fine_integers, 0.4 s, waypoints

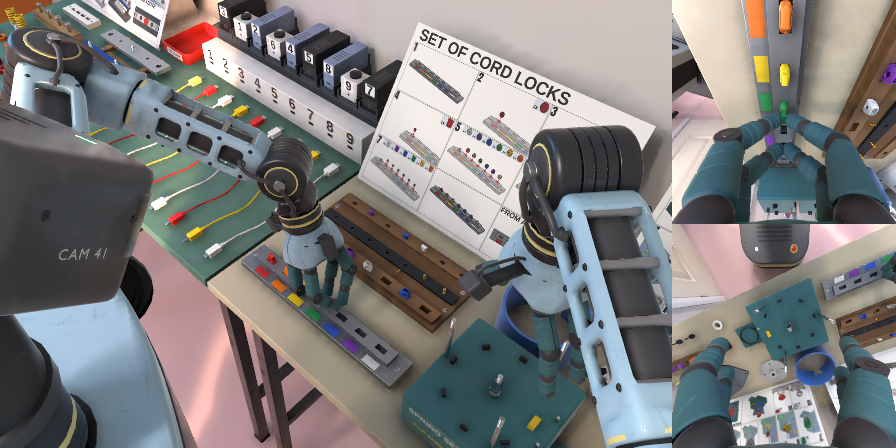R 471 56 249, 0 0 -100, 0 100 0, 112, tips 19 -66 131, 19 66 131, -19 66 131, -19 -66 131. L 353 309 53, 13 -32 -94, 93 38 0, 1, tips 18 8 131, 19 -9 131, -19 -7 130, -19 6 131. Base. Camera 158 -196 791, 26 63 -73, 92 -40 -2
47132,5567,24863,-12,-31401,33,11170,1859,-6584,13116,1857,6568,13122,-1857,6568,13122,-1857,-6568,13122,35296,30916,5349,15865,23544,-2762,143,1810,844,13088,1857,-920,13115,-1857,-677,13048,-1857,588,13077,0,0,0

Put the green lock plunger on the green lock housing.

47139,5562,24857,-12,-31394,38,11170,1860,-6583,13117,1857,6567,13123,-1857,6567,13123,-1857,-6567,13123,35333,30936,5084,15863,23548,-2740,25,1810,455,12934,1857,-316,12864,-1857,-234,12848,-1857,18,12827,-7,-1,-1
